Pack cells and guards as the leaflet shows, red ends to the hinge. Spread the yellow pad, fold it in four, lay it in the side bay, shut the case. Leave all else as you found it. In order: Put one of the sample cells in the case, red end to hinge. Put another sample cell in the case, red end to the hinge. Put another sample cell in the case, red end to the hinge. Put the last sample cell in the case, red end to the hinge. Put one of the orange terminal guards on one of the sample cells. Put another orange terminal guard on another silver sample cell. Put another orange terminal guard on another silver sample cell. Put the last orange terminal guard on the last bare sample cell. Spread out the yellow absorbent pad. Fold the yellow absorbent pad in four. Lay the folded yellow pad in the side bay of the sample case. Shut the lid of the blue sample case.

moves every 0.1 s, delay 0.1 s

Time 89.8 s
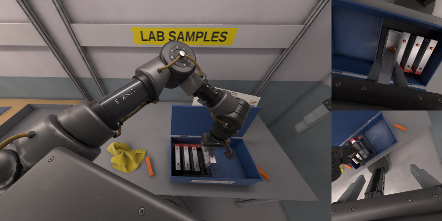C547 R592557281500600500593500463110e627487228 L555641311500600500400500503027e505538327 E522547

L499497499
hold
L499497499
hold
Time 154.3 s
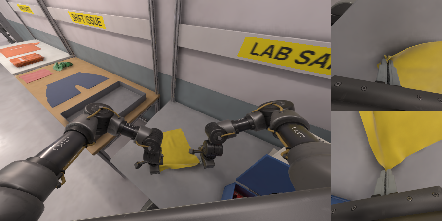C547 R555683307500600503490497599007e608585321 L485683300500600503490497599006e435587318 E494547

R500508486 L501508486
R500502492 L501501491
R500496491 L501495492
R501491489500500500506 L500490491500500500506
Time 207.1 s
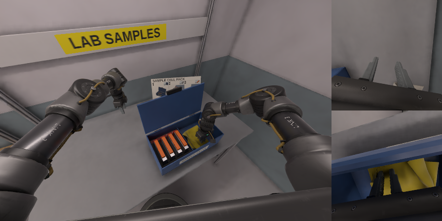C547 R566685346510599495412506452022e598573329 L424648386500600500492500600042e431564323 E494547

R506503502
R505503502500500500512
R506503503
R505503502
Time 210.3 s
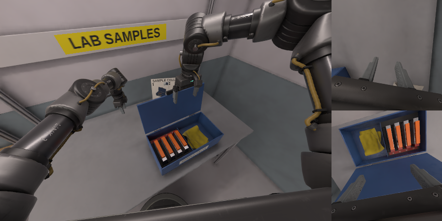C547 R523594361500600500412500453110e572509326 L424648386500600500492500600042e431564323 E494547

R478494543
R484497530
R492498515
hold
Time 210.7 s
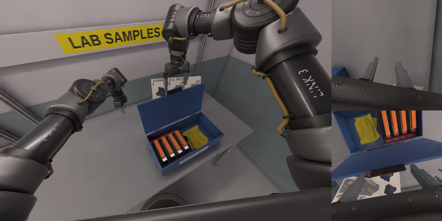C547 R513590378500600499412500453110e548513325 L424648386500600500492500600042e431564323 E494547

hold
hold
hold
hold
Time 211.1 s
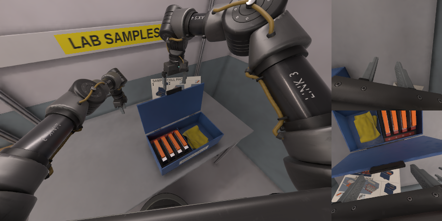C547 R512590380500600500412500453110e546514326 L424648386500600500492500600042e430564323 E494547

R499506499
R499511498
R499513499
R500514500
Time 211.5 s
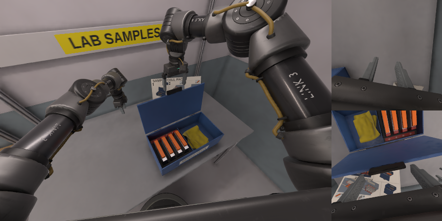C547 R512593379500600500412500453110e547515327 L424648386500600500492500600042e431564323 E494547

R499514499
R499512499
hold
R500502500
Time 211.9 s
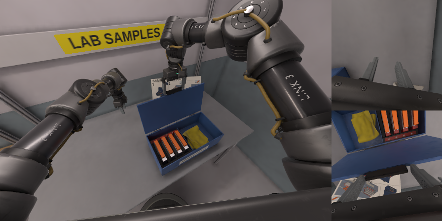C547 R511598379500600500412500453110e548518328 L424648386500600500492500600042e431564323 E494547

hold
R500500500500500500474
hold
hold
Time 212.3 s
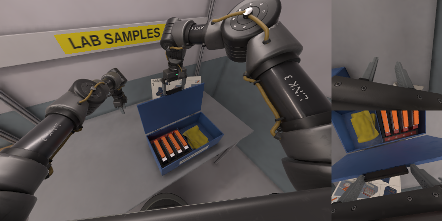C547 R511599379500600500412500453107e548518328 L424648386500600500492500600042e431564323 E494547

hold
hold
hold
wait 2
R504498487
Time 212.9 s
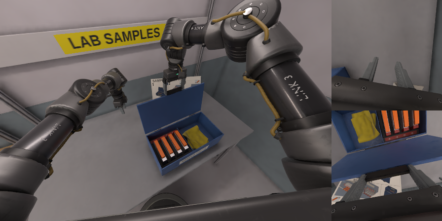C547 R511599379500600500412500453100e548518328 L424648386500600500492500600042e430564323 E494547

R511497475
R517498462
R522500455
R523504452
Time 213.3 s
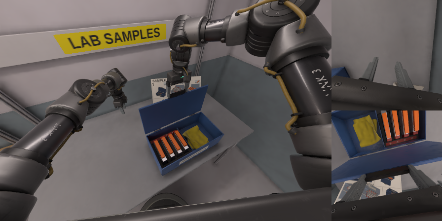C547 R517598369499600502411500453100e560514328 L424648386500600500492500600042e430564323 E494547

R522508454e539495494
R522512455
R522516457
R521520459
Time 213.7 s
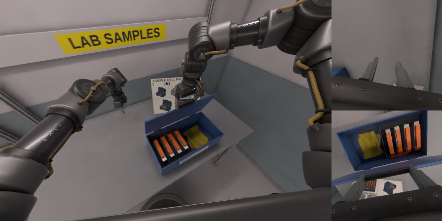C547 R527601350499600501412500453100e579512326 L424648386500600500492500600042e430564323 E494547

R520523460
R518527463
R517531465
R516536467e509520505
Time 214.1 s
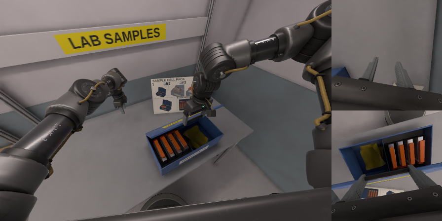C547 R535612334499600502412500453100e591518326 L424648386500600500492500600042e430564323 E494547

R514539469
R511540473
R510543476
R508545480
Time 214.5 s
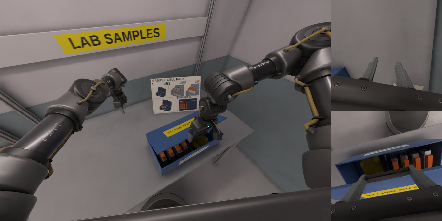C547 R542629322499600501412500453100e594528328 L424648386500600500492500600042e430564323 E494547

R507545484
R504541488e495535507
R502535491e495528505
R500526494
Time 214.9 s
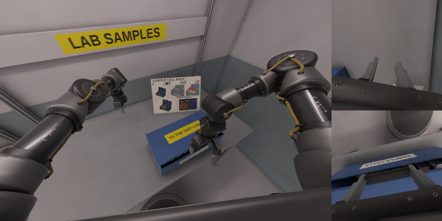C547 R545647315499600501412500453100e595545331 L424648386500600500492500600042e430564323 E494547

R499520495
R499515496
R499511497
R499507497
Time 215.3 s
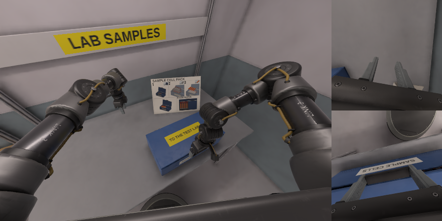C547 R546656314500600501412500453100e594553332 L424648386500600500492500600042e430564323 E494547

R499504497
R500503497
R500504497
R500503497
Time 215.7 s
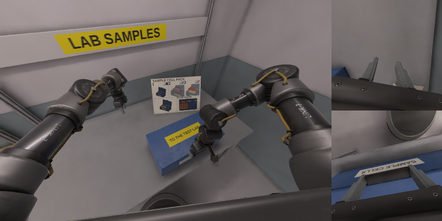C547 R546658314499600502412500453100e595556332 L424648386500600500492500600042e431564323 E494547

R500503497
hold
hold
R500500500500500500500
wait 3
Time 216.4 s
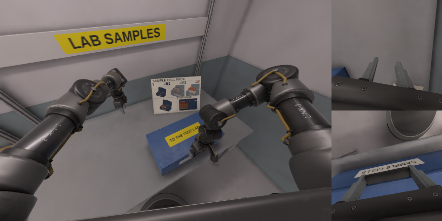C547 R546658314500600501412500453100e595556332 L424648386500600500492500600042e431564323 E494547

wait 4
R500501498499500500514
R500502497
R500502497498500499500
R500501497
R501494496
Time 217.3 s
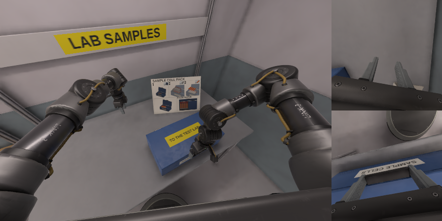C547 R546658314500600501412500453100e594556332 L424648386500600500492500600042e431564323 E494547

R501485495
R502471497
R503462497
R503462496
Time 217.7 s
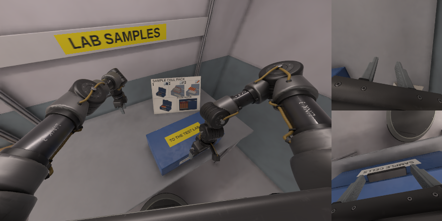C547 R547652313500600500412500453110e595551332 L424648386500600500492500600042e431564323 E494547

R502470495
R501482497
Re500492499
hold
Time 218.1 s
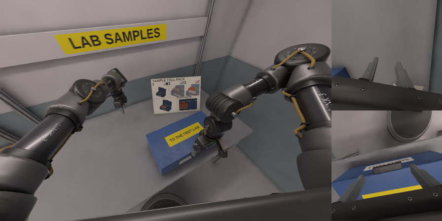C547 R547639311500600500412500453110e597540330 L424648386500600500492500600042e431564323 E494547

hold
hold
hold
hold
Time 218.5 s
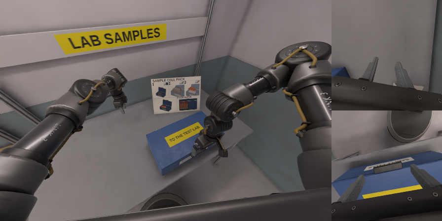C547 R548639311501600500412500453110e596539330 L424648386500600500492500600042e431564323 E494547

hold
hold
hold
hold
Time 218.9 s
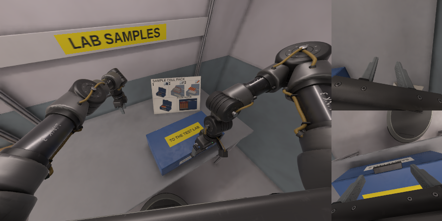C547 R548639311500600500412500453110e596539330 L424648386500600500492500600042e431564323 E494547

hold
hold
hold
hold
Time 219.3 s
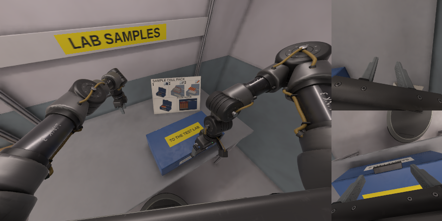C547 R548639311500600500412500453110e596539330 L424648386500600500492500600042e431564323 E494547

done
